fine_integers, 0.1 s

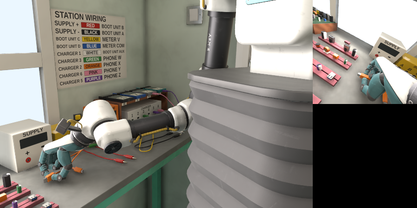R 407 -362 6, 28 9 -96, 59 -80 10, 0, tips 18 35 106, 19 55 108, 6 43 69, -10 40 61, -21 40 55. Base. Camera 430 327 361, -43 -88 -23, -90 44 0
40658,-36165,604,29384,9911,4578,0,1752,3513,10579,1888,5486,10836,628,4341,6866,-1007,4005,6100,-2084,3981,5482,0,0,0

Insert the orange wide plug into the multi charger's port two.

40700,-36163,2098,29382,9923,4594,0,1802,3822,10431,1974,4989,10569,627,4340,6566,-1011,4053,5868,-2089,3974,5280,-2,-2,3
